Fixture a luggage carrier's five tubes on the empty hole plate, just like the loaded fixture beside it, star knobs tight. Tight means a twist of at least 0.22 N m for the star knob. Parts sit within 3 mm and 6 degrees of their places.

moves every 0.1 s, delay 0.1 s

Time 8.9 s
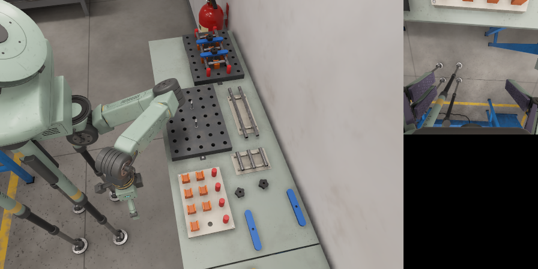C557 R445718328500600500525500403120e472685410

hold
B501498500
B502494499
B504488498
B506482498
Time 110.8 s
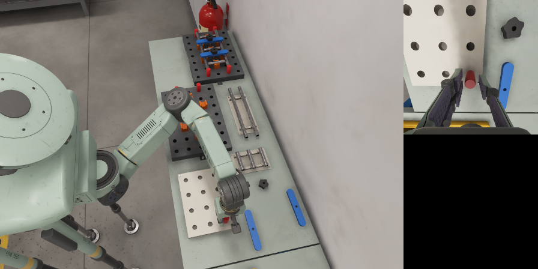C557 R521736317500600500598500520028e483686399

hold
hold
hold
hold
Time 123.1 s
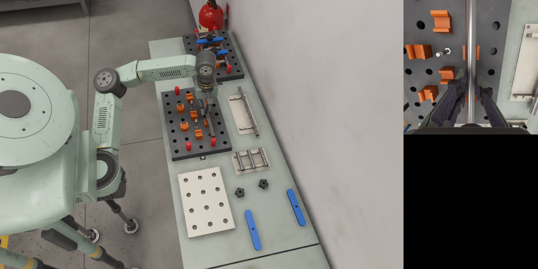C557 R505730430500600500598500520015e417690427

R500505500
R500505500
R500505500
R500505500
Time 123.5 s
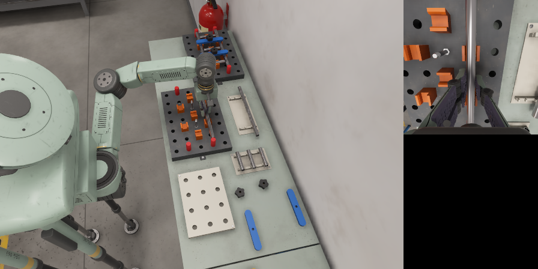C557 R505733430500600500598500520015e416691427

R500504500
hold
hold
R499500500500500500513
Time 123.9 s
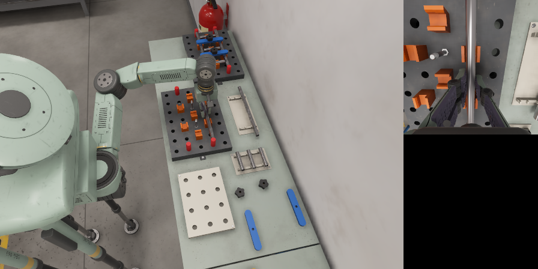C557 R505734430500600500598500520015e416692427

hold
R500500500
hold
hold
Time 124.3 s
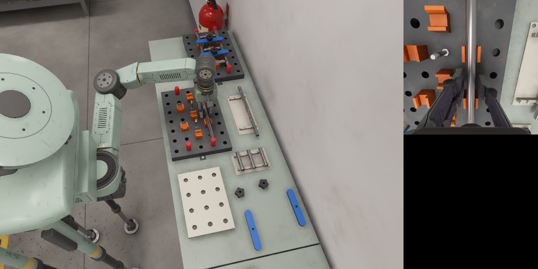C557 R504734430500600500598500520028e416692427

hold
R500493500
R500486500
R503479500
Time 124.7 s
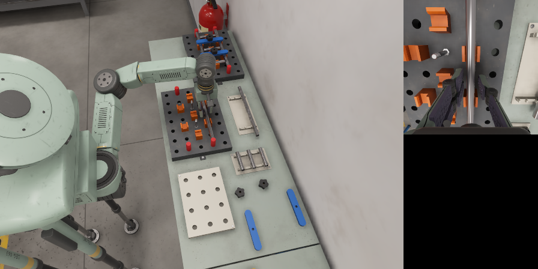C557 R504731430500600500598500520028e416690427

R509476502
R524480505
R539487508500500500503
R548496510
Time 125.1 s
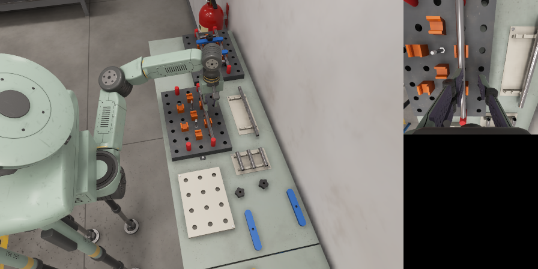C557 R514723432500600500598500520028e428686425

R553503511
R555509511
R553514510
R547517509
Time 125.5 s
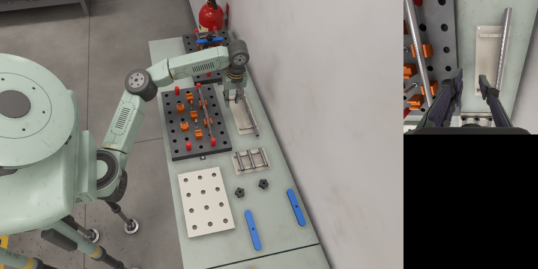C557 R535724436499600499598501520031e446687422

R539518508
R528518507
R519518504
R510517503
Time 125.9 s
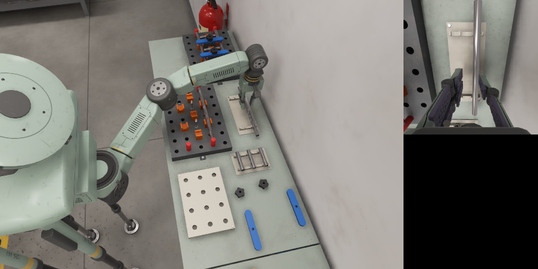C557 R551733439499600499598501520031e467692414

R504513501
R500508501
hold
R500500500
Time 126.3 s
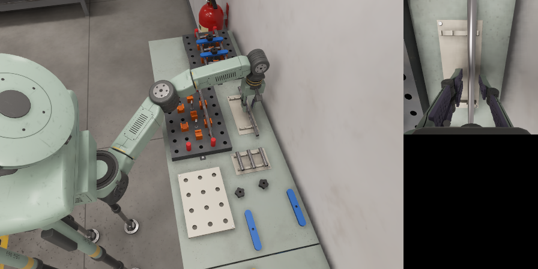C557 R551737440500600500598500520031e467694415

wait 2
R501505500
R501511500
R501513500
R500512501
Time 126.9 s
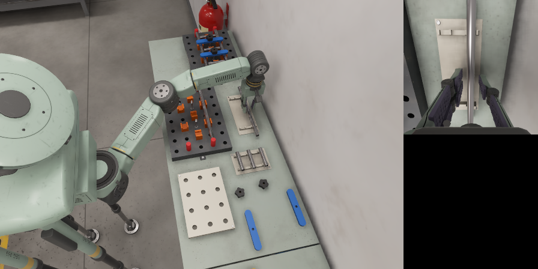C557 R552740439500600500598500520031e466696416

R500508501
R500505500
hold
hold
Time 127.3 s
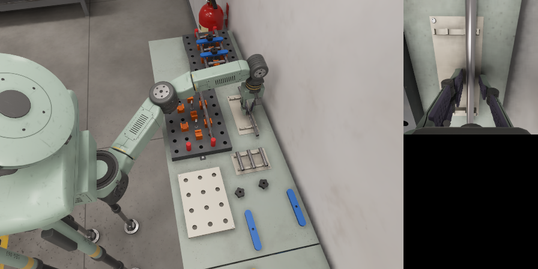C557 R552743440500600500598500520031e466697416

R500500500500500500469
hold
hold
hold
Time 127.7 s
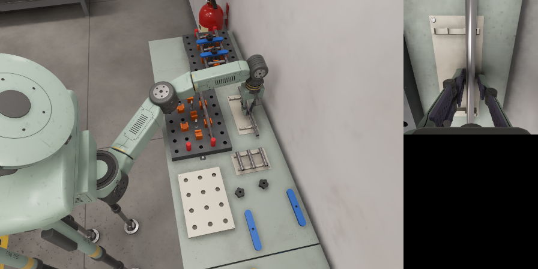C557 R552743440500600500598500520019e466697416

hold
hold
hold
hold
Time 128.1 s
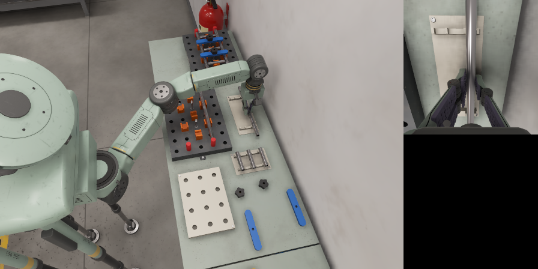C557 R552743440500600500598500520015e466697416

hold
hold
R500494500
R498487500
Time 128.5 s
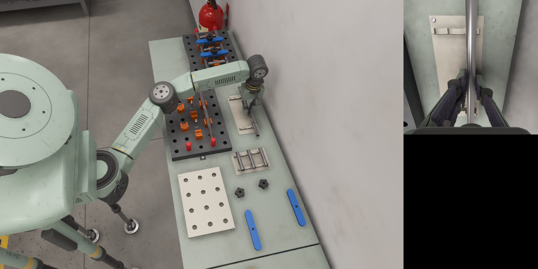C557 R552743440500600500598500520015e466697416

R490478498
R480474496
R467474493
R456477491
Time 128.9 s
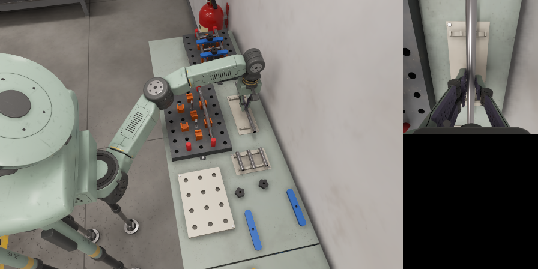C557 R543732438500600501598500520015e457691419

R451481491
R449485490
R449489489
R448490489
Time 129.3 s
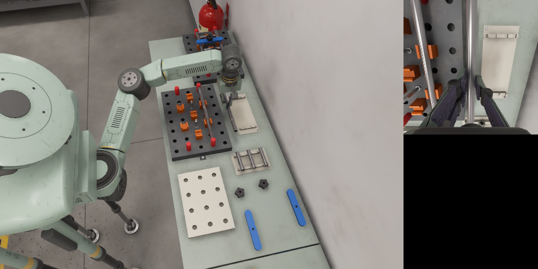C557 R522726434501600501598499520015e434687425

R447491489
R448493489
R449496489
R451498490
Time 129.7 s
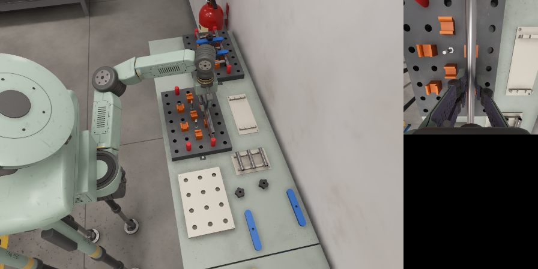C557 R501723429501600501598499520015e417686425

R457500491
R464502493e465502493
R473505495e471496491
R481507496e476490489
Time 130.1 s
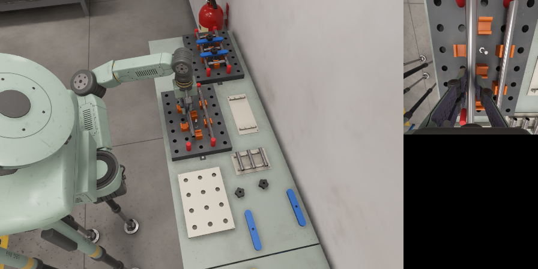C557 R483724425500600501598500520015e395687422

R489509498e486494493
R496509499e495502499
R500506500e499503501
Re499501500
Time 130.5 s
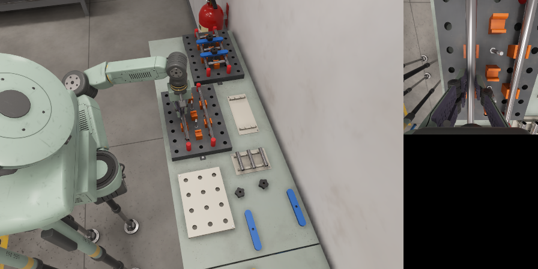C557 R480727425500600500598500520015e392686420

hold
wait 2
R500501500
R500502500
R500504500
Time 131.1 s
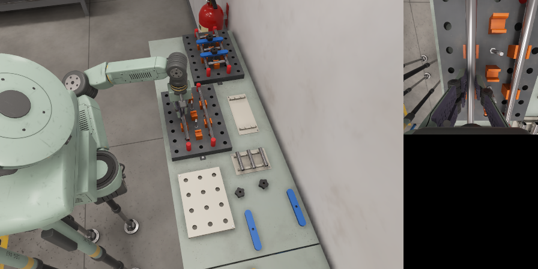C557 R480728425500600500598500520015e392686420

R500505500
R500505500
R500505500
R500505500
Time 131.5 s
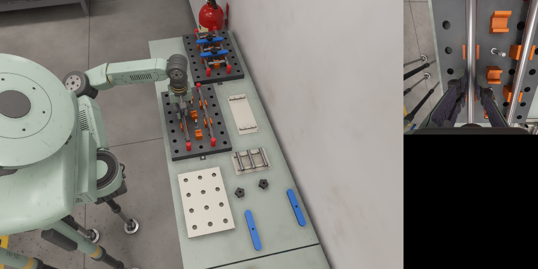C557 R480730425500600500598500520015e391687421

R500505500
R500505500
R500505499
R500505499
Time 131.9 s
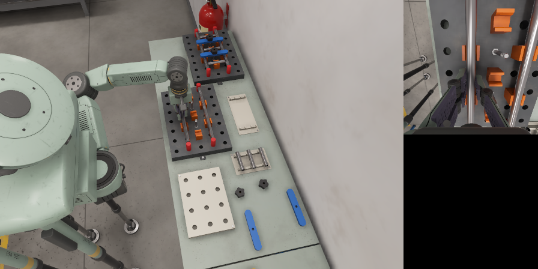C557 R480733425500600500598500520015e391689421

R500504500
hold
hold
R500500500
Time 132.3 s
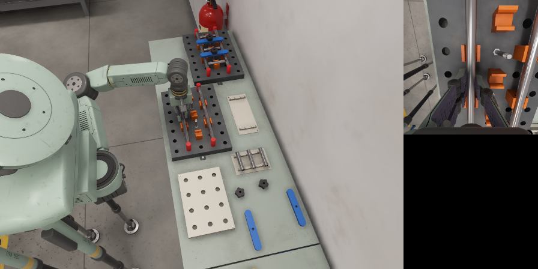C557 R480734425500600500598500520015e391689421

hold
hold
R500500500500500500513
hold
hold
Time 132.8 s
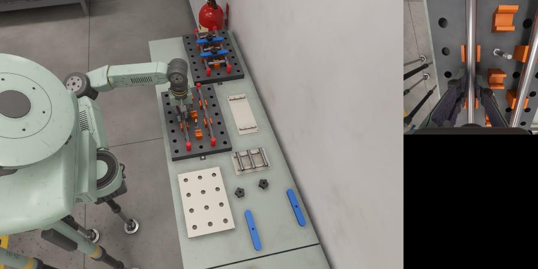C557 R480734425500600500598500520019e391689421

hold
hold
hold
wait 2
R500493500
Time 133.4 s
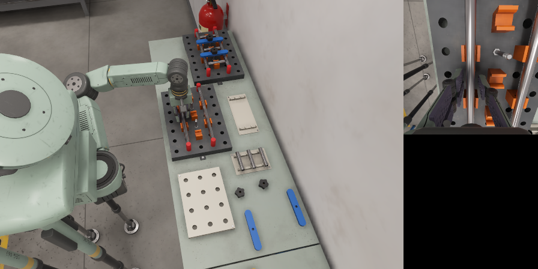C557 R480734425500600500598500520028e391689421

R501485499
R505475495
R512469489
R524471480
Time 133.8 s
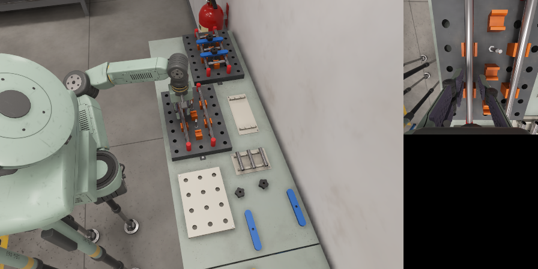C557 R481726424500600500598500520028e392686421

R535478471
R540488466e542489505
R542496464e547498507
R542503465e549506507
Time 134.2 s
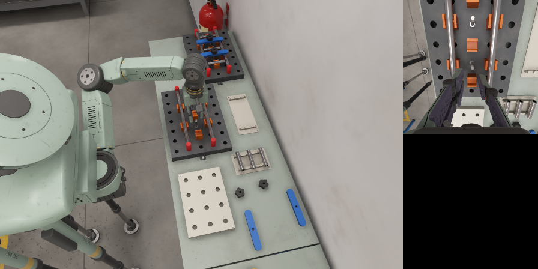C557 R497718410499600500598501520028e407679422

R543507464e549505503
R543510463e548500498
R541511465
R541514465
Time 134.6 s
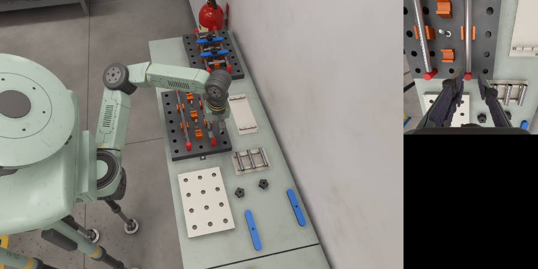C557 R518722392499600500598501520028e435679422

R540517467
R536518470
R531519473
R522518482
